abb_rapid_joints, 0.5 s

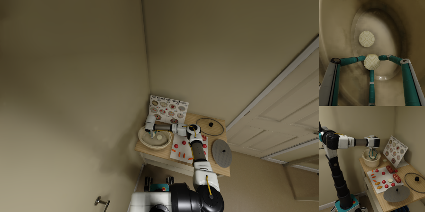R joints 73 10 -102 84 75 -74 -43, 551 71 49, -1 0 -100, -52 85 0, 47, tips 0 -29 198, 26 16 199, -26 15 199. Torso joints 538. Base. Camera 52 -3 1195, 61 0 -79, 0 -100 0
MoveAbsJ [73.3,10.1,-102.4,84.4,74.8,-74.0,-43.2], vmax, fine, tool0;
g_MoveTo 46.9;
Set_thumb [0.0,-29.4,198.3];
Set_index [25.6,15.6,199.0];
Set_middle [-26.1,15.1,198.9];
Set_torso [537.9];
Set_base [0.0,0.0,0.0];

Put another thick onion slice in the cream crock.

MoveAbsJ [71.3,9.3,-104.1,81.8,73.2,-71.1,-43.9], vmax, fine, tool0;
g_MoveTo 32.3;
Set_thumb [0.0,-12.0,194.0];
Set_index [1.1,2.0,191.6];
Set_middle [-1.1,2.2,190.9];
